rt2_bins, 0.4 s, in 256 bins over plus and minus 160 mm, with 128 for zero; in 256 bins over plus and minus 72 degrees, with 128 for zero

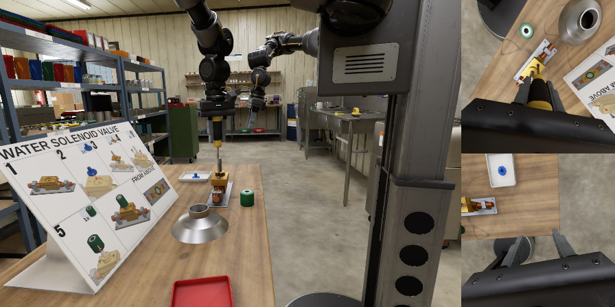R 405 -298 204, 23 9 -97, 37 -93 0, 55. L 428 41 203, 2 -1 -100, 76 65 0, 29. Camera 137 759 336, 32 -92 -23, -95 -32 -3

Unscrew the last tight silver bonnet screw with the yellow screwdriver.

0 128 128 128 128 128 128 126 128 128 128 128 128 218 254
